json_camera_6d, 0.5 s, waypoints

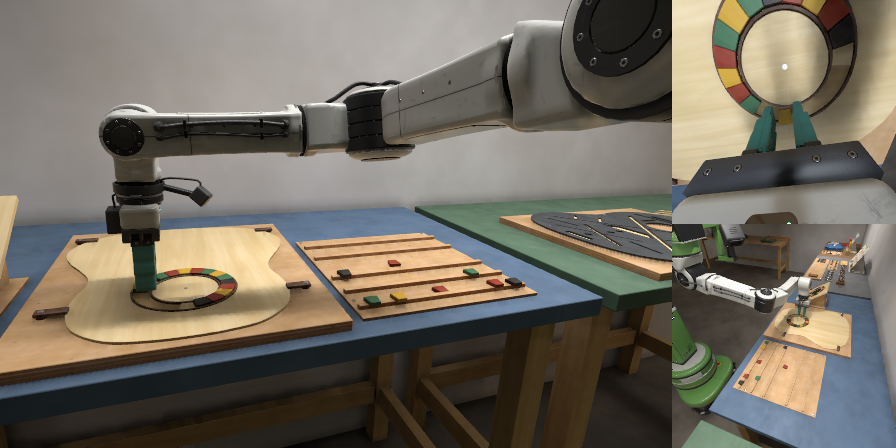R -295 84 659, -5 96 26, 36 26 -89, 26. Base. Camera 295, 4 -96 -27
{"arm": {"position": [-0.295, 0.084, 0.659], "rotation": [0.932, -0.052, 0.359, 0.360, 0.264, -0.895], "gripper": 0.026}, "base": [0.000, 0.000, 0.000]}

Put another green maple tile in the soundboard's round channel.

{"arm": {"position": [-0.143, 0.059, 0.651], "rotation": [0.932, -0.051, 0.359, 0.359, 0.264, -0.895], "gripper": 0.034}, "base": [0.000, 0.000, 0.000]}
